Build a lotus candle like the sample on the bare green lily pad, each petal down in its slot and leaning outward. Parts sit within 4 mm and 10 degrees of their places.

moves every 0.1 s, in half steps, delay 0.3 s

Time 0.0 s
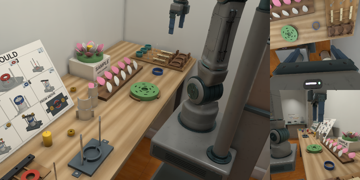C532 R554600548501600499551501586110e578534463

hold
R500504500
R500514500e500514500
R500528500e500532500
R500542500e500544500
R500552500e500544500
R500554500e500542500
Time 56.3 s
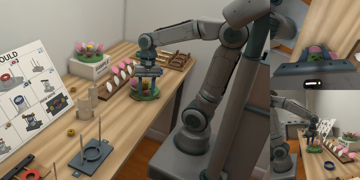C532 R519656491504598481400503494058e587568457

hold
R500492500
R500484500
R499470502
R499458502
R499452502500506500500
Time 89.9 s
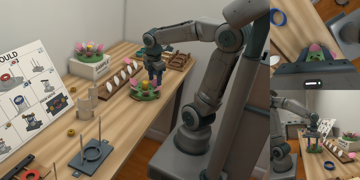C532 R532652513514599510556501417051e583568449

R490470520500466500500
R485482528499462502500
R481492533497462501500
R480500535497462501500
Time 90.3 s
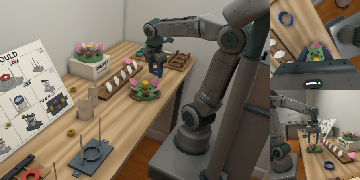C532 R532643515512599511565501424051e585568448

R478502534499462502500
R478502534499462502500
R478500534500462500500
R477500536498462499500
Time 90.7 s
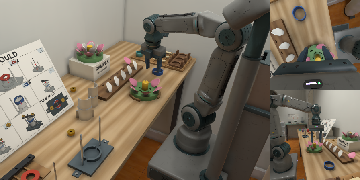C532 R528641522508599512583500445051e582568453

R478498534497462501503
R478500534497462501500
R480502535499462502500
R480502535499462502500
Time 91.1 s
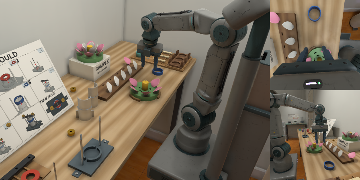C532 R524641529504599513595500469051e579567459

R482500536500462500500
R480500535498462499500
R478500534498462499500
R478500534497462501500
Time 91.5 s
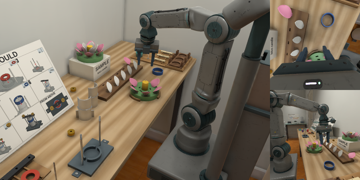C532 R520641536500599512600501496054e575567464

R478500534499462502500
R480500535500462500500
R481500533498462499500
R481500533498462499500
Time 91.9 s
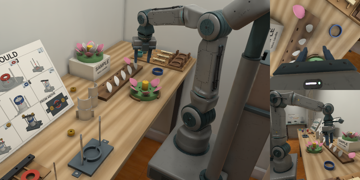C532 R515641544497599510597501524054e570567471

R481500533498462499500
R481498533500462500500
R481500533498462499503
R481500533498462499500
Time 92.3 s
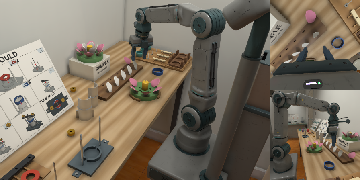C532 R511641551495600508587501549054e566568477

R481502533499462497500
R481500531501462498500
R481500533500462500500
R478500539500464500500
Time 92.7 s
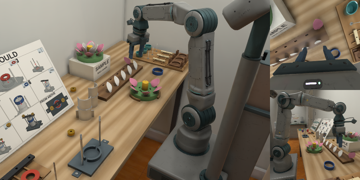C532 R507641558494600505570501571057e561570484

R474502546499470497500
R467514556499482497500
R466530560500492500500
R477552543
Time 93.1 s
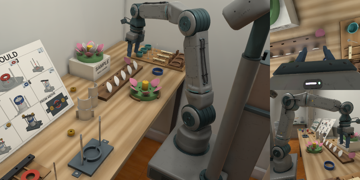C532 R503641566493600503549501587057e556573493

R492564516
R501560503
R502548501
R502532501
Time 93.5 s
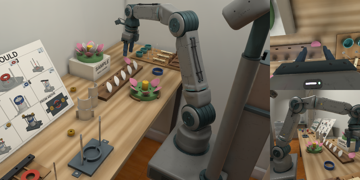C532 R497649576494600502544501590057e550577501

R500518500
R501508498
R500506500
hold
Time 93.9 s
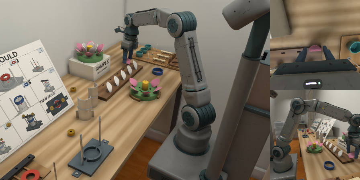C532 R497658576494600502544501590057e550578502

hold
hold
hold
hold
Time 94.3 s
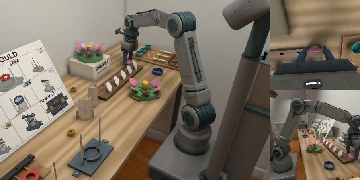C532 R497659576494600502544501590057e549578503

hold
R500500500500500500496
hold
R498500499500500500496
R498500499500500500496
R500500500500500500496
R500500500500500500496
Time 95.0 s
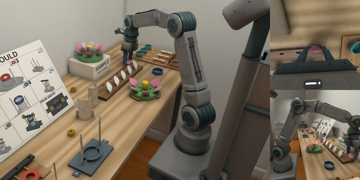C532 R497659576494600502544501590051e549578503

R500500500500500500496
R500500500500500500496
hold
R500500500500500500496
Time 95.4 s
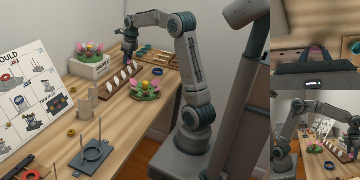C532 R497659576494600502544501590044e549578503

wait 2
R499492502
R497484501
R497472501
R497460501
R499446502
R503438499
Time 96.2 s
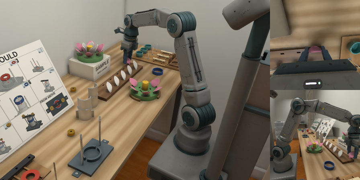C532 R497657576494600502544500590044e549578502

R508432486
R515432467500502500500
R522454444500508500500
R528480429499516502500
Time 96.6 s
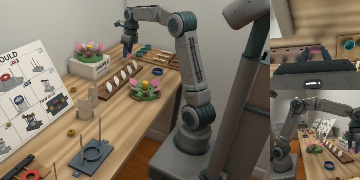C532 R497646576494600503544500590044e551577500

R528496427501526503500
R528496434501534503500
R527498437501538503500
R526498439501538503500
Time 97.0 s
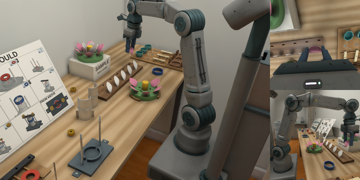C532 R502638564493600503551501586044e558571488

R527500437503538503500
R527500437502538501500
R527502436502538501500
R525502435502538501500
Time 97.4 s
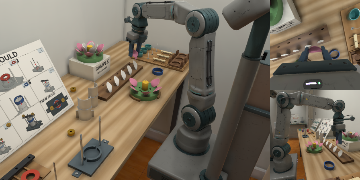C532 R507637551492599507572501569044e567567475

R525502437504538501500
R524500439504538501500
R525500441504538501500
R523504440502538501500
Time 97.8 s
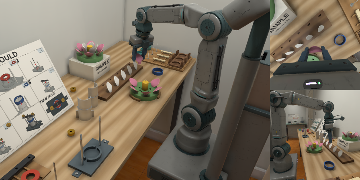C532 R513638537494599511588500547044e576567464

R520516448502536501500
R519530458502532501500
R512544475502524501500
R506552490500514500500
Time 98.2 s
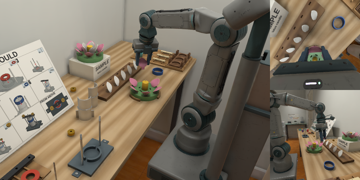C532 R517638525496599515598500522044e583567455

R501550498500506500500
R499542502
R499528502
R499516502
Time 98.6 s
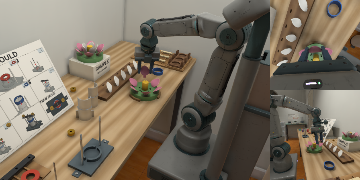C532 R519648520499599517600500507044e583568453

R500506500
R498504499
hold
hold
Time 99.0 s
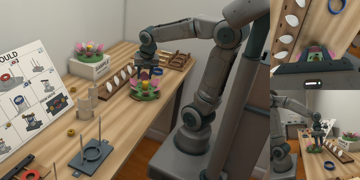C532 R519653520498599517600500507044e582567455

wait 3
R501502503
hold
R499502502
hold
